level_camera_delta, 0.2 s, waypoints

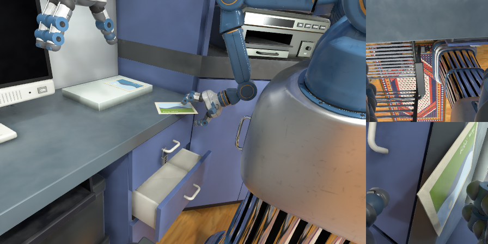R 75 342 779, -82 55 17, -54 -84 12, 80, tips 0 -52 116, 15 50 117, -15 51 118. L -193 64 460, 0 100 0, 50 0 86, 115, tips 0 72 116, 15 -71 117, -15 -71 117. Camera 1125, 5 45 89, 99 -10 0

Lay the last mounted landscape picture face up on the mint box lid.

R499495505502495509479t500512500i500487500m500488500 L500500500500500500500
